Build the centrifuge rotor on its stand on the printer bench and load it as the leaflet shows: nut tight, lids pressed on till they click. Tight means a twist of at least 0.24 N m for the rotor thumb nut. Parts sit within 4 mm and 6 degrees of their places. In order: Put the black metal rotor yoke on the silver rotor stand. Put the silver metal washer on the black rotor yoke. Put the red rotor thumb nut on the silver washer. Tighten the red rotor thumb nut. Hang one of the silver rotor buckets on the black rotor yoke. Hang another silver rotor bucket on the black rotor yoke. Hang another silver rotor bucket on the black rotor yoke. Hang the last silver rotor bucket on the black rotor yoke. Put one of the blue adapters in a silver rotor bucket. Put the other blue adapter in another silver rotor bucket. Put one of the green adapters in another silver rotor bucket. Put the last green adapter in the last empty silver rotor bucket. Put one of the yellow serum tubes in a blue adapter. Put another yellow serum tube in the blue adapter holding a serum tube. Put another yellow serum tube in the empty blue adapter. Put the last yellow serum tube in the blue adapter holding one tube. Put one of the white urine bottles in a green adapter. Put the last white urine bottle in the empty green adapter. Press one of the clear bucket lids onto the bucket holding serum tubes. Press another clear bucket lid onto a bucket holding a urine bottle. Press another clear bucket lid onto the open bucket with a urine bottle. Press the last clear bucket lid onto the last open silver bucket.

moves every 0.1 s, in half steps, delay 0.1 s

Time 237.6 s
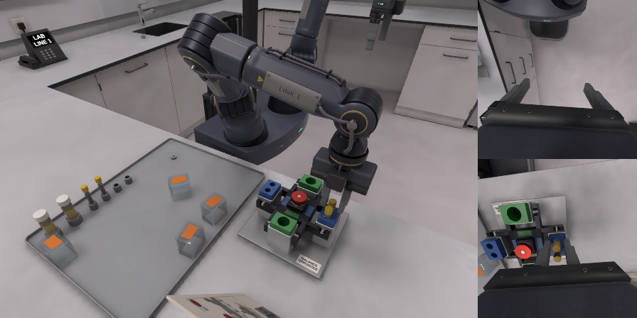C539 R547616352500600500583500444027e482538391 L601563469500600500562500578110e575515542

R499488503
R499470503
R493454505500500500503
R479442508
R453448511e471472536
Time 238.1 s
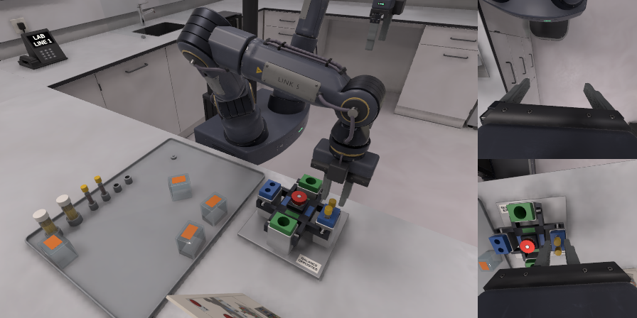C539 R545607353500600500583500444027e480535395 L601563469500600500562500578110e575515542

R425470517e457466552
R408492523e457460567
R403502525
R402508523
R400510524
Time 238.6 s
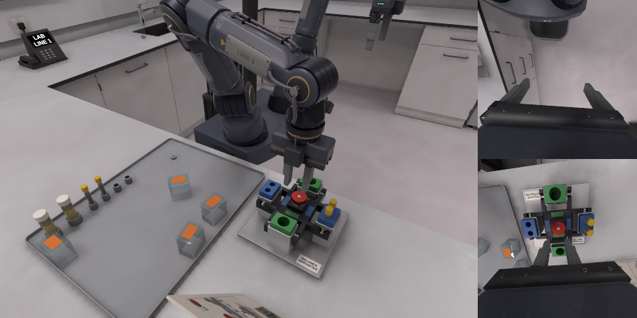C539 R521604358500600500583499444030e471524414 L601563469500600500562500578110e575515542

R398510525
R398510525
R396510525
R395508526
R396508525
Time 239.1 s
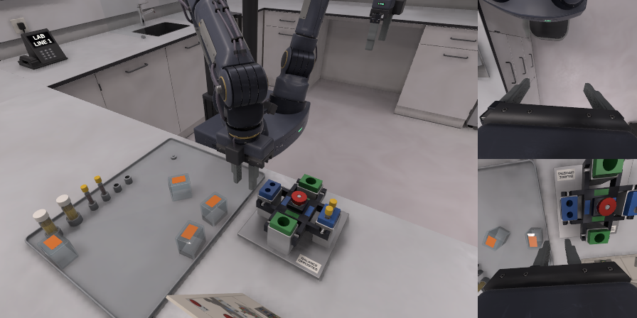C539 R496607364501600500583499444030e476516431 L601563469500600500562500578110e575515542

R399508527
R399506527
R398508525
R398508523
R401508521
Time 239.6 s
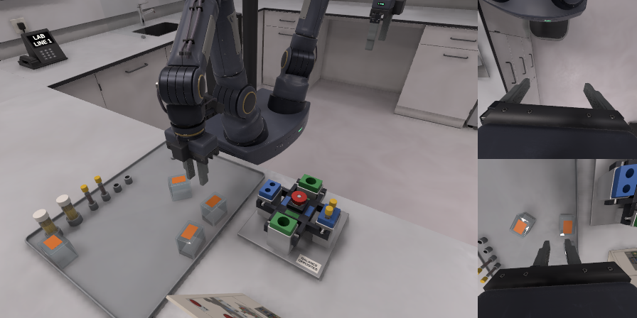C539 R466610371501600500583499444030e482514438 L601563469500600500562500578110e575515542

R399508522
R398510525
R397510527
R396510525
R398510525
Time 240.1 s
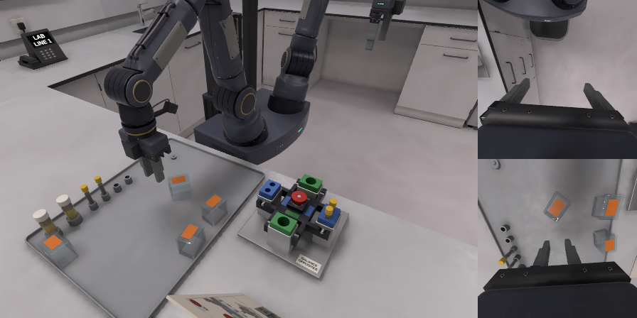C539 R438613377501600500583499444030e478515433 L601563469500600500562500578110e575515542

R398508525
R400508524
R396510525
R405510525e452522475
R416508520
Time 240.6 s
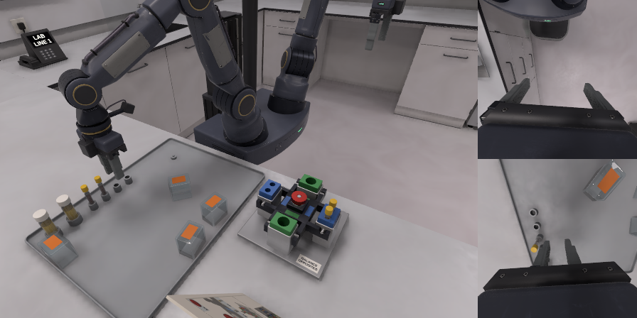C539 R411616384501600500583499444030e467521424 L601563469500600500562500578110e575515542

R438506517
R459504511
R477502506
hold
R499498503
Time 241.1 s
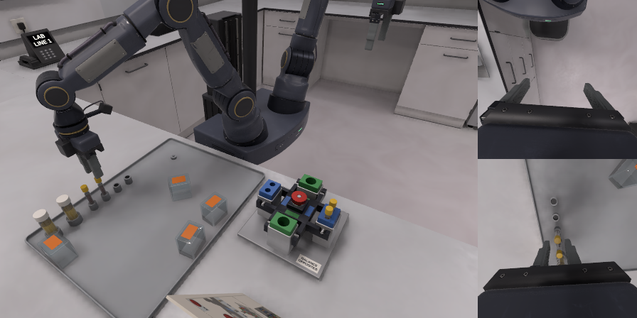C539 R400617386501600500583499444030e461524422 L601563469500600500562500578110e575515542

hold
hold
hold
hold
R503498501
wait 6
R501510502
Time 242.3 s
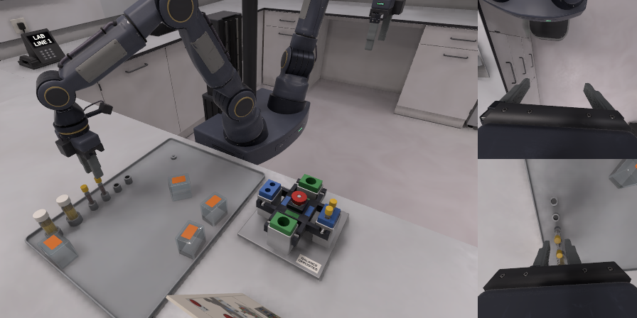C539 R401617386500600500583500444030e461524422 L601563469500600500562500578110e575515542

R501522502
R501526502
R501526504
R501522502
R501514502
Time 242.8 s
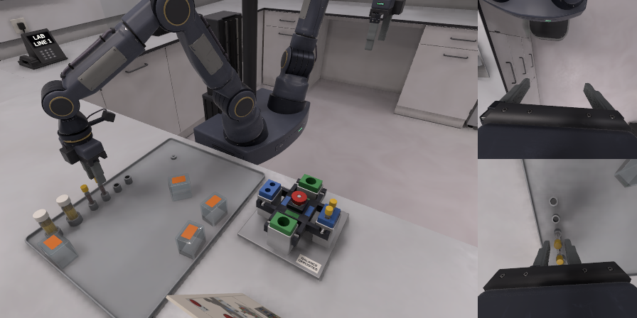C539 R401623386500600500583500444030e459525421 L601563469500600500562500578110e575515542

R501508502
hold
hold
R503498501500500500495
hold
R501498502
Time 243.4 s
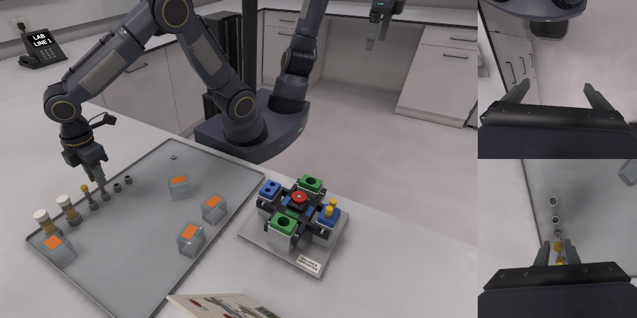C539 R401625386500600500583500444030e459526420 L601563469500600500562500578110e575515542

hold
R501498502500500500495
hold
R501498502500500500495
hold
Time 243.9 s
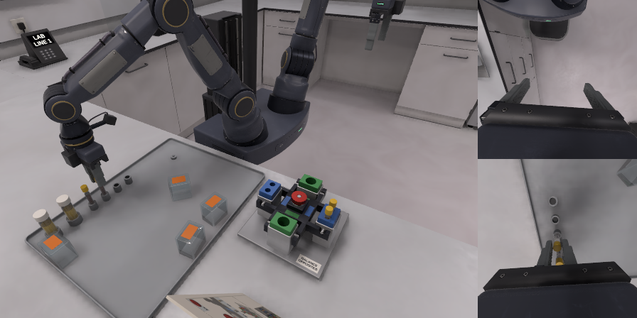C539 R401625386500600500583500444020e459526420 L601563469500600500562500578110e575515542

R499498503500500500495
hold
R501496504500500500496
R501478502500500500505
R501458502
